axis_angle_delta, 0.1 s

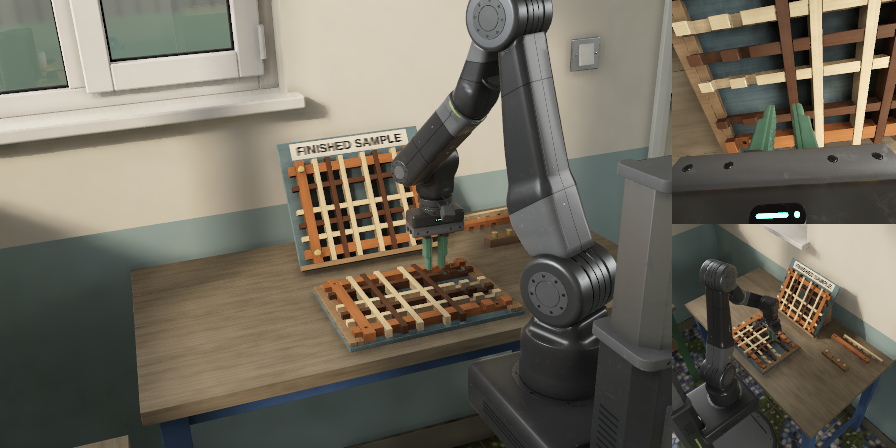R 417 74 867, 1 0 -100, 5 100 0, 18. Base. Camera -788 621 1481, 90 -25 -36, -29 -95 -6

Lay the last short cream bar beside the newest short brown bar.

position: 2.7 -3.6 3.2; rotation: 0.00 -0.11 -0.99 9.4; gripper: 2.5
base: 0.0 0.0 0.0
